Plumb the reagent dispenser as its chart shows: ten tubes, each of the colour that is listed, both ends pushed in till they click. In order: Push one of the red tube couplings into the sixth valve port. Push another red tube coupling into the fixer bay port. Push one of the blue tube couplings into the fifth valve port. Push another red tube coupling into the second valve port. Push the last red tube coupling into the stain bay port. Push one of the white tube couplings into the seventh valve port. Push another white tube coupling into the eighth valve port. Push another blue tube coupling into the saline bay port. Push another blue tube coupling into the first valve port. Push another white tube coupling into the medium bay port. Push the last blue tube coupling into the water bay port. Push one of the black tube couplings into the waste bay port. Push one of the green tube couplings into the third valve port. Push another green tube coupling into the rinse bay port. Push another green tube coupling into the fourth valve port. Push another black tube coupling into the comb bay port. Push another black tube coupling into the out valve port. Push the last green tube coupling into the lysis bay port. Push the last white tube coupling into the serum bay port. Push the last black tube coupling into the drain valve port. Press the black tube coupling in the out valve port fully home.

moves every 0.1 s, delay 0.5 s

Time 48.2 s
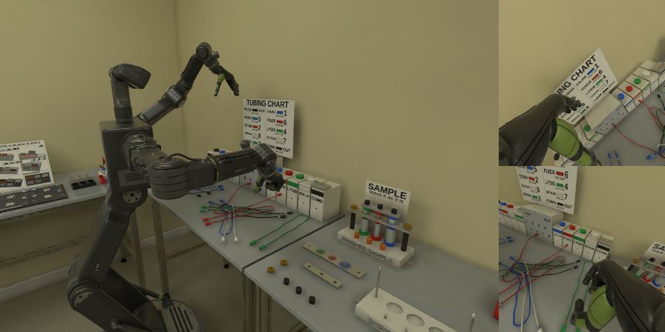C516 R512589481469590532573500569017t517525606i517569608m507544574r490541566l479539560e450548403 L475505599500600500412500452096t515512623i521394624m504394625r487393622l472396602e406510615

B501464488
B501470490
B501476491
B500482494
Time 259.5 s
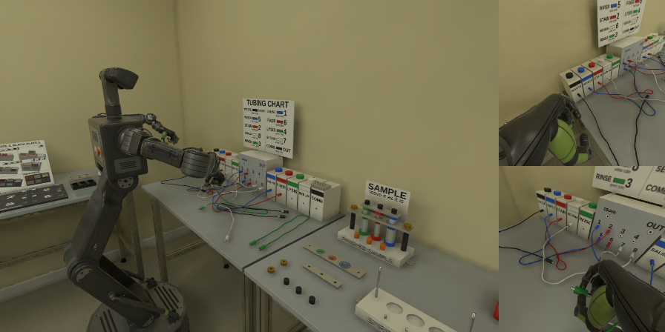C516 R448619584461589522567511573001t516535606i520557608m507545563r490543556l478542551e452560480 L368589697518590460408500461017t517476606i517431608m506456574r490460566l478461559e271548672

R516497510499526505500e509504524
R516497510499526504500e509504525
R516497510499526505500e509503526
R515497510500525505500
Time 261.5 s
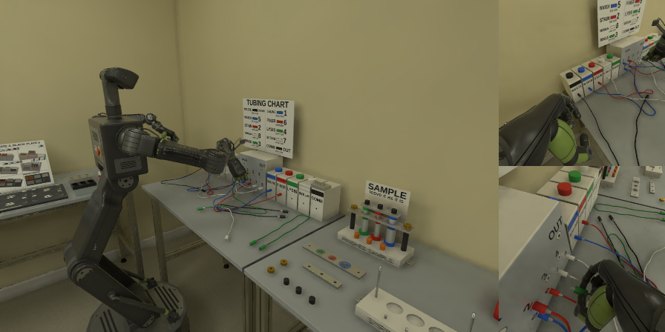C516 R490620614511582556556542429001t516535606i520557608m507545563r490543556l478542551e461572529 L368589697517590460408500461017t517476606i517431608m506456574r490460566l478461559e271547671

hold
hold
hold
hold
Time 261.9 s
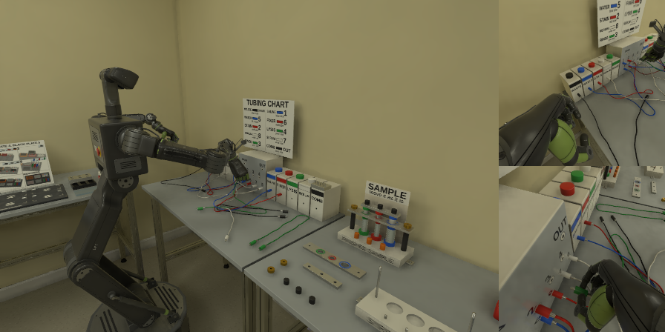C516 R490620614511582557556542429001t516535606i520557608m507545563r490543556l478542551e461572529 L368589697518590460408500461017t517476606i517431608m506456574r490460566l478461559e271547671

R505500503500500501500
R511501508499500503500
R513501510498500503500
R512500509498500503500
R510500507
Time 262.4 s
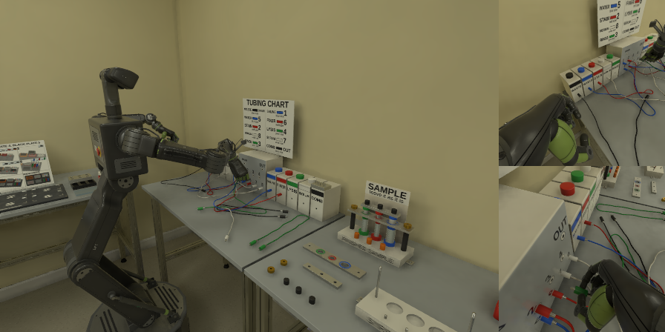C516 R490620614511582557556542429001t516535606i520557608m507545563r490543556l478542551e461572529 L368589697518590460408500461017t517476606i517431608m506456574r490460566l478461559e271547671

R508499505
R507498504
R506498503
R504499502
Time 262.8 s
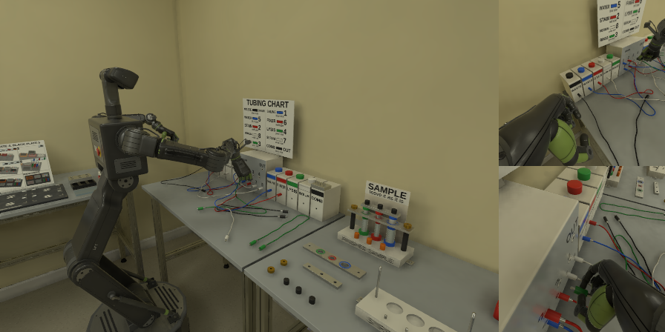C516 R495621618507584554555542428001t516535606i520557608m507545563r490543556l478542551e460571535 L368589697518590460408500461017t517476606i517431608m506456574r490460566l478461559e271547671

R503499502
R503498503
R503496503
hold
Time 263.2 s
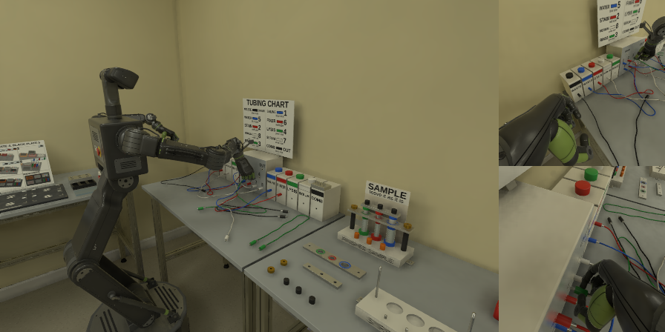C516 R498621620507584554554543428001t516535606i520557608m507545563r490543556l478542551e459570539 L368589697518590460408500461017t517476606i517431608m506456574r490460566l478461559e271547671

hold
hold
R502496502t504516491i503482488
R502495503
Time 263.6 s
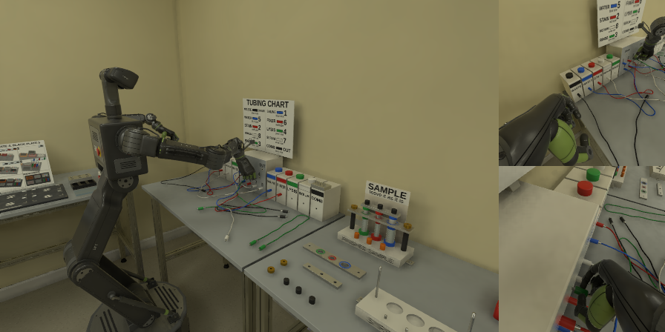C516 R499621621507584554554542427001t516535606i520557609m507545563r490543556l478542551e459570540 L368589697518590460408500461017t517476606i517431608m506456574r490460566l478461559e271547671

R503494503
R504495504
R504497505
R503498504
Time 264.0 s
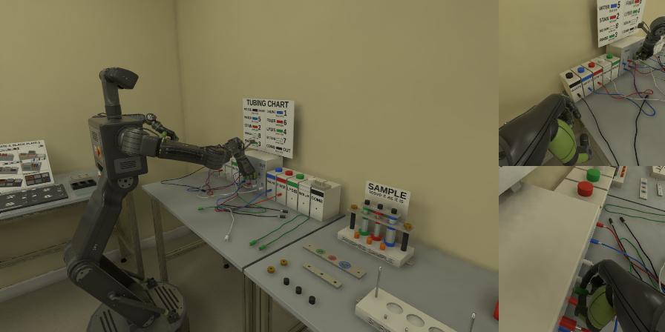C516 R499621621507584554554542427001t516535606i519557609m507545563r490543556l478542551e459570541 L368589697518590460408500461017t517476606i517431608m506456574r490460566l478461559e271547672

R502498503
hold
hold
R500498501
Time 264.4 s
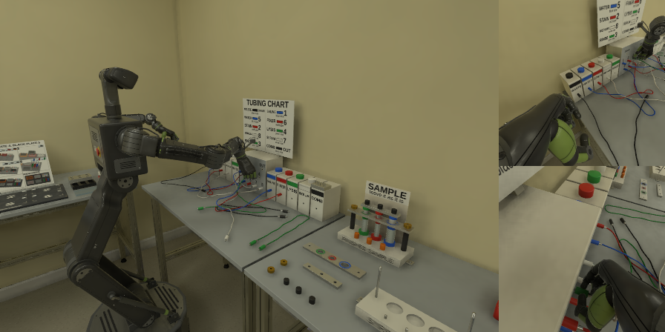C516 R500621622507584554554542427001t516535606i518558609m507545563r490543556l478542551e459570542 L368589697518590460408500461017t517476606i517431608m506456574r490460566l478461559e271547672

R499498500
R498498499
R497498498
hold
hold
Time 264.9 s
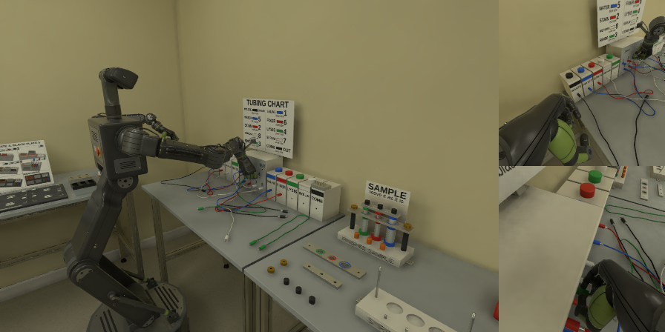C516 R500621622507584554554542427001t516535606i518558609m507545563r490543556l478542551e459570542 L368589697518590460408500461017t517476606i517431608m506456574r490460566l478461559e271547672

R499497499t502513493i503486491
R500498500t501504498i501495497
R501498500t500499500i500501500
Rt500496501i499503500
